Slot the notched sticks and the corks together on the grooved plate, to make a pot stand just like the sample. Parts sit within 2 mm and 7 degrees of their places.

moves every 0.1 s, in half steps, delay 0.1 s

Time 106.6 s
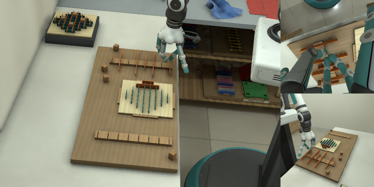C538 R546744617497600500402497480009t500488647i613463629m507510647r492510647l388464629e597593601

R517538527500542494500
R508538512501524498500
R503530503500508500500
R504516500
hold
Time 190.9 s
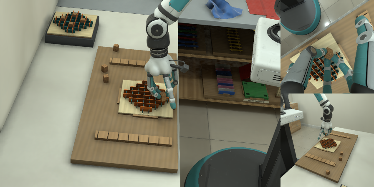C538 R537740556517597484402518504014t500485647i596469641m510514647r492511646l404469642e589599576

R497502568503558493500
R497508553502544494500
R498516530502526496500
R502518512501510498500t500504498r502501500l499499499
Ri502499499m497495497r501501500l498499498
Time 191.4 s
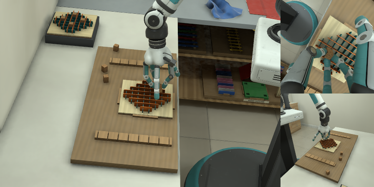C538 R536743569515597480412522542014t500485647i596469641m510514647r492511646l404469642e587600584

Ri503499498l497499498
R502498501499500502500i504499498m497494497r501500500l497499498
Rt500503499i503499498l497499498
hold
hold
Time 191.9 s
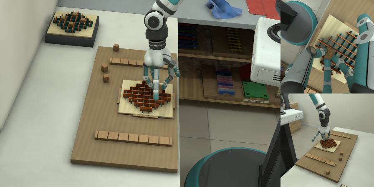C538 R535744569514597479412522543015t500485647i600468639m510514647r492512646l401468640e586600585

R503504503
R503510503498498499500
R503512503
R503508503
hold
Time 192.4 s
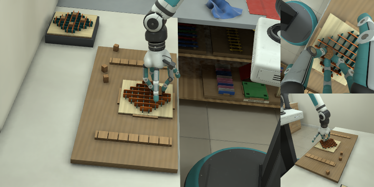C538 R536746570515597479412523542015t500485647i600468639m510514647r492512646l400468639e585602585

R503500503
R502502501502500501500
R502504501504500500500
R502504496511500500500
R502502496515500500500
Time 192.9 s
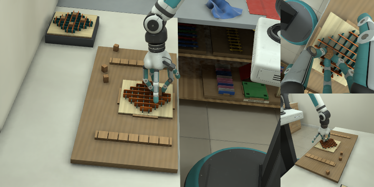C538 R536747570515597481412522542015t500485647i600468639m510514647r492512646l400468639e584602584

R502500496511500500500
R500500500
R501502503503500503500
R504504500507500509500t500505497i501499500r500499499
R508504497511500515500
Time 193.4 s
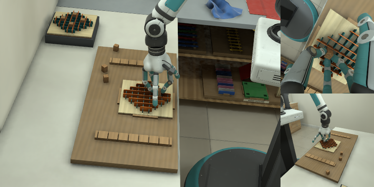C538 R535748569513598489412517544015t500485647i600468639m510514647r492512646l400468639e584602582

R510504496511500520500
R510502498509502519500
R507502499507502514500
R504500500503500508500
R504500502
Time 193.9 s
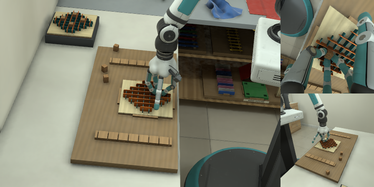C538 R536750568499600497411501545015t500485647i601467639m510514647r492512646l400468639e588599578

hold
hold
Rt500503499m498496498
R502498501t500501499m499499499
Rt500499500m500501500r500501500
Rr499501500
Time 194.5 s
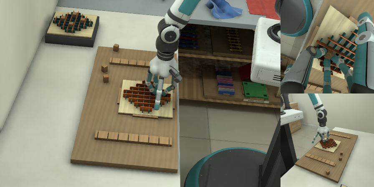C538 R537750569498600497411500545015t500485647i601467639m510515647r492512646l400468639e588599578

Rt500499500m501501500
Rt500499500r499501500
Rt500497500m502502500r498503500
hold
Ri505498496m501500500l494498496
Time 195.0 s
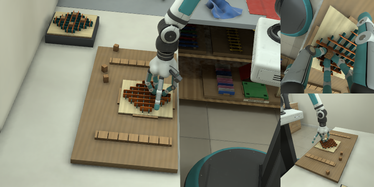C538 R537750568499600497411500545020t500482647i601467639m511516647r490513646l400468639e588599578

Ri508498493r499502501l491497493
Ri509497492l490497493
Ri507498494l493498494
Rl495498496
Ri503499498
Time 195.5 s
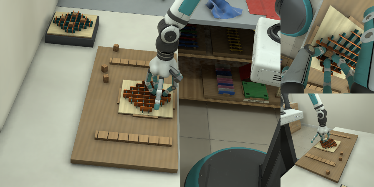C538 R537750568499600497411500545023t500481647i609464632m512516647r489516646l390465632e588599578

hold
R502496501t500499500i501500499r499501500
R502482501t500495500m503503500r497504500
R500468504
R494464519500502500500i503499497
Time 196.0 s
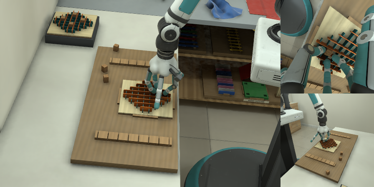C538 R536747568498600497411500545028t500478647i610464632m513517647r487518646l387463629e589598578

R484468539500506500500
R471480557500508500500i504499496
R463490573502508501500i503499497
R455496585503510499500
R452496593501510498500
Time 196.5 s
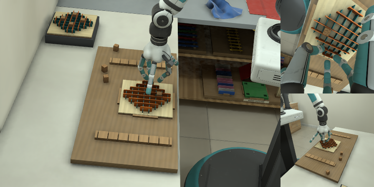C538 R529742582498600497414500550033t500476647i611464631m515519647r486520647l387463629e591597584

R450498598500510500500
R451498601502512501500
R449498600503512499500
R449498600503512499500
R449498600502512501500
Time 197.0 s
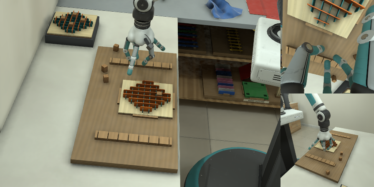C538 R515742608500600498419501559033t500476647i612464630m515519647r486520647l387463629e584603596

R449498600502510501500
R451498596502510501500
R454498593502510501500
R458498584502510501500
R462500575503510499500
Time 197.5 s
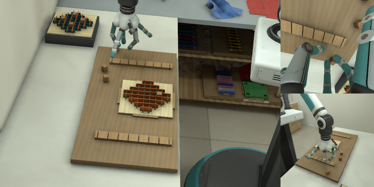C538 R501742634500600499425501567033t500476647i612464630m515519647r486520647l387463629e577614608

R469502563503508499500
R476504551502506501500
R484510532
R492516518
R497512507
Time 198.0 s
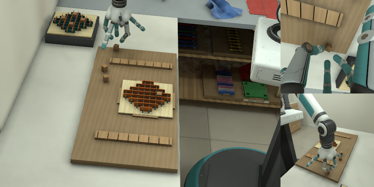C538 R494744647500600500429501571033t500476647i612464630m515519647r486520647l387463629e573624615

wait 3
R503498499
hold
R503498499
R503498499500502500500
hold
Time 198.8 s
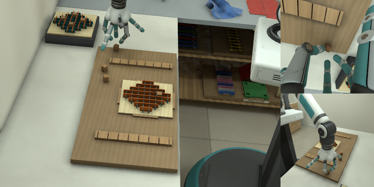C538 R494745647500600500429500570033t500476647i612464630m515519647r486520647l387463629e572625616

hold
R503506499
R503516499500502500500
R503524499
R502524501
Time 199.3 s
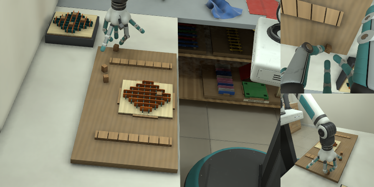C538 R494747647500600500430500572033t500476647i612464630m515519647r486520647l387463629e572626616

R502524501
R502520501
R502514501
R502508501
hold
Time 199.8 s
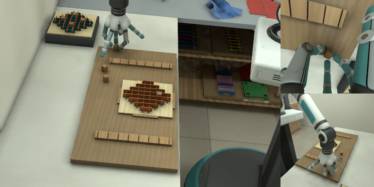C538 R494753647500600500430500572033t500476647i612464630m515519647r486520647l387463629e570630617

R502500501
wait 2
Rt500503500i501500499m498498500r501499500
Rt500506500m496495500r503496500
hold
Rt500506499i502499498m496495499r503496500
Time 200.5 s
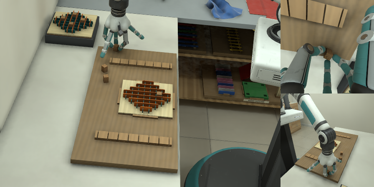C538 R494754647500600500430500572027t500479647i611464631m513517647r487518647l387463629e570630617

Rt500506500m496495500r503496500
Rt500505500m496495500r503496500
Rt500499500m500499500r503496500
Rt500503498m498497498r501499499
Rt500507496i499500501m496494496r502497497l501501501
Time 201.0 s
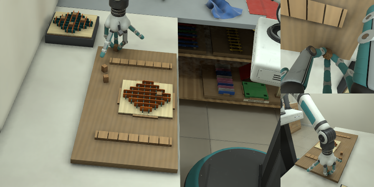C538 R494754647500600500430500572018t500483648i612463630m510514648r490514648l387463629e570630617

R503498499t500509496i496501504l505502504
R503496499t500507497i494502505r502497498l506502505
R502482501i494502505l506502505
R502466501i495502504l506502505
R504452495498498499500i494502505m496493496l506502505
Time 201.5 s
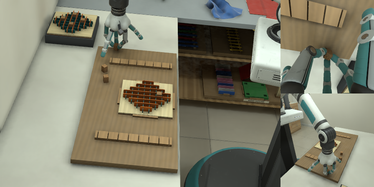C538 R494752647500600500430500572016t500485647i606465635m509514648r490513646l394466635e570629617

R511446485496496498500i494502504l506502504
R521452461494492498500
R530464439493490497500i499500500r503498499l503501502
R539480419491488496500i497501502l504501502
R546492407491488496500i496501502l504501502
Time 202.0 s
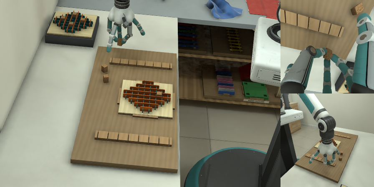C538 R498741637502600496426504567016t500485647i600467639m509514648r490513646l400468640e575619613

R548498401491486496500
R547498398489486495500
R549498399490486493500
R549498399490486493500
R548498401489486495500
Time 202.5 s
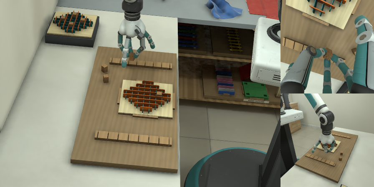C538 R512740607508599487418514555016t500485647i596469641m510514648r490513646l404469642e580608600

R546498407489488495500
R542498416491488496500
R538500425491490496500
R531502437493492497500
R525504450493492497500
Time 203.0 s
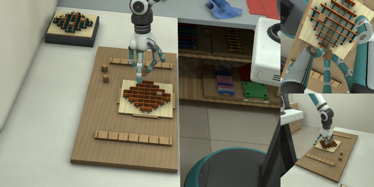C538 R522740587512598482414520546016t500485647i596469641m510514648r490513646l404469642e583604593

R517512470
R510518487
R503514497
hold
hold
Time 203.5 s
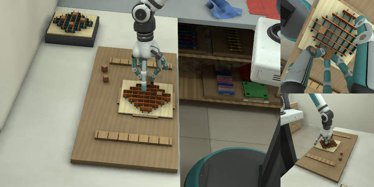C538 R525744581514597480413522543016t500485647i596469641m510514648r490513646l404469642e582605590

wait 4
R503498503
hold
hold
hold
R502506501498498499500m497493496r503499498
R503512499497496501500
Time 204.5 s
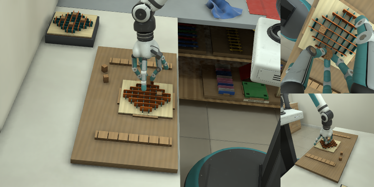C538 R525744581514597479412522543016t500485647i596469641m510514648r490513646l404469642e582605590

R502512501497498501500
R502506501
R501502503
R501502503
R503502503502500501500
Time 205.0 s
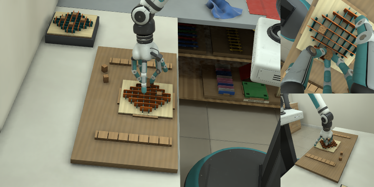C538 R525746581514597478412522542016t500485647i596469641m510513647r491513646l404469642e580606591

R502502501504500500500
R502502496511500500500m495493496r502499500
R502504494515500500500
R502502496
R500500500504500500500
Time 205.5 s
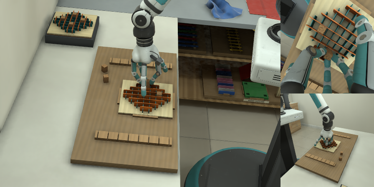C538 R525748580514598486412519543016t500485647i596469641m510514647r491514646l404469642e580607588

R501502503503500503500
R504504500506500507500
R508506497509502515500r501497498
R510504496513502521500
R510502498511500520500
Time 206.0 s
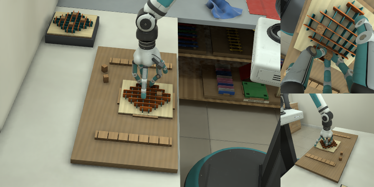C538 R525749580507599492411510545015t500485647i596469641m509513647r491513646l404469642e581605586

R507502499506500516500
hold
R504498502501500503500
hold
hold
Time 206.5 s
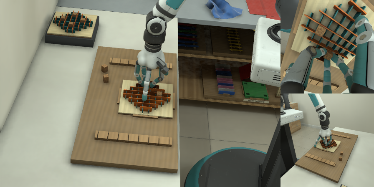C538 R526750580498600496411500545015t500485647i596469641m510514647r491512646l404469642e584602584

Rm496494497r502499500
Rt500503499m498497499r501500500
Rt500499500m500499500r500500499
Rm500500499r500500499
Rm500500499r499501499
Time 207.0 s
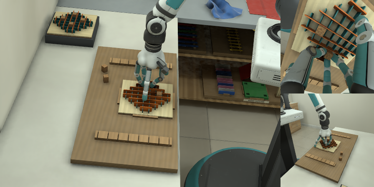C538 R526750580498600496411500545017t500484647i596469641m510514648r491512646l404469642e584602584

Rt500499499m501501499r499501500
Rt500498500m501501500r499502501
Rt500497500m502503500r498502501
Ri501500499r499501500l499500499
Ri509497494m501501500l491497494
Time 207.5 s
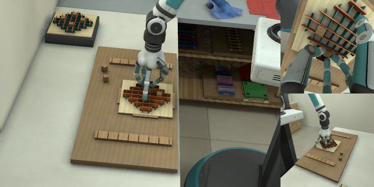C538 R526750580498600496411500545022t500481647i596469641m512516647r489514646l404469642e584602584

Ri513496492r500501501l489496493
Ri513496491l490497493
Ri509497493l492497494
Rm499499499r500501500l493498494
Ri503499497
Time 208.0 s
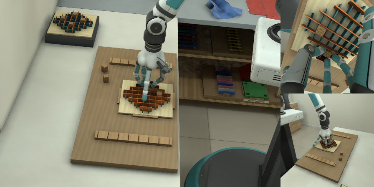C538 R526750580498600496411500545024t500480647i610464631m512517647r489516647l392465633e584602584

hold
R502490501t500497500m502502500r498503500
R502476501t500495500i501500499m503504500r497504500
R492466508500494500500l499500499
R480464517500484500500
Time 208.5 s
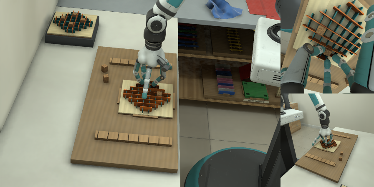C538 R526747580498600496411500545030t500477647i612463629m513518646r487518646l388464630e585601584

R461474531502474501500
R443484541503468499500
R429492550503462499500
R419496559502456501500
R415498562502454501500
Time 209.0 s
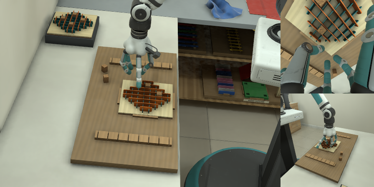C538 R511742590499600497402500518033t500475647i613463629m515520647r486520647l387464629e583604588

R415498562502456501500
R422498556504458502500
R433498552504462502500
R443500541502468501500
R452502536502474501500
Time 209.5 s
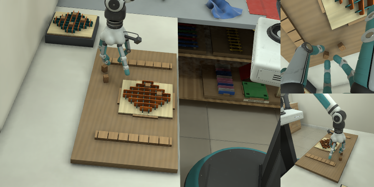C538 R490742604500600499402500479033t500475647i613463629m515520647r486520647l387464629e572617595

R465508526502482501500
R480516516502488501500
R493514506
R501506503
hold
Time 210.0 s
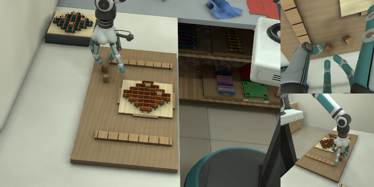C538 R483745609501600500406501467033t500475647i613463629m515520647r486520647l387464629e567625598

hold
R502498501
R502506501499496502500
R502516501500492500500
R504522502
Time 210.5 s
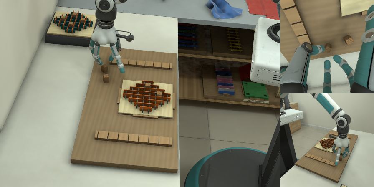C538 R483746609500600500406500465033t500475647i613463629m515520647r486520647l387464629e567626598

R502524501
R502522501
R502520501
R504514502
R504510502
